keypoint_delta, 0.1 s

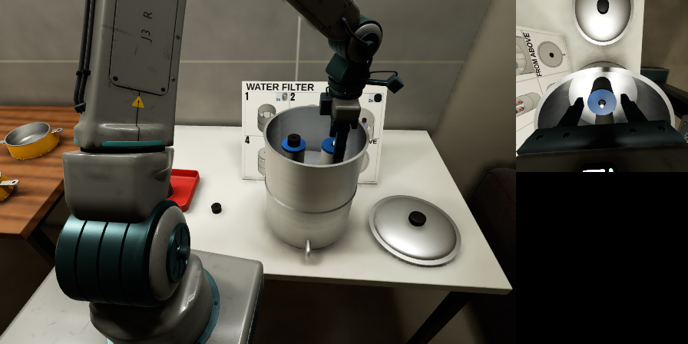R 158 414 537, 0 100 0, -9 0 -100, 68. Base. Camera 679, -2 68 73, 100 4 0

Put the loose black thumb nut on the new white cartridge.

R500459500500500500500500500 B500500500
